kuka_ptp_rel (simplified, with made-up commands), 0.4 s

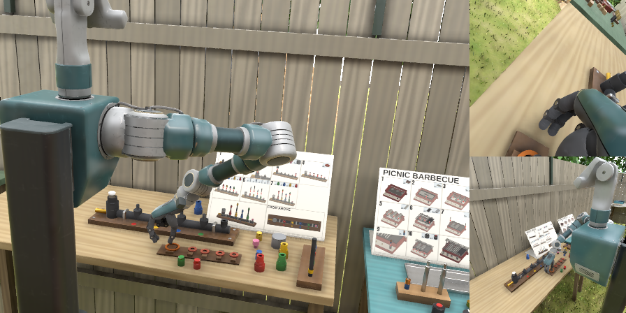R joints 80 52 -121 111 99 -26 -47, 382 -85 42, 0 0 -100, 0 100 0, 31, tips 15 24 124, 24 70 125, 7 71 125, -10 40 66, -21 39 60. Torso joints 817. Base. Camera -869 -567 745, 93 20 -30, 22 -97 5

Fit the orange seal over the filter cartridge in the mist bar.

PTP_REL {A1 -0.19, A2 0.40, A3 0.25, A4 -0.07, A5 0.40, A6 -0.26, A7 -0.72}
GRIP(37.4)
SET_thumb({thumb_x -0.4, thumb_y -5.4, thumb_z 0.0})
SET_index({index_x 0.1, index_y 4.7, index_z 0.0})
SET_middle({middle_x 0.0, middle_y 4.9, middle_z 0.0})
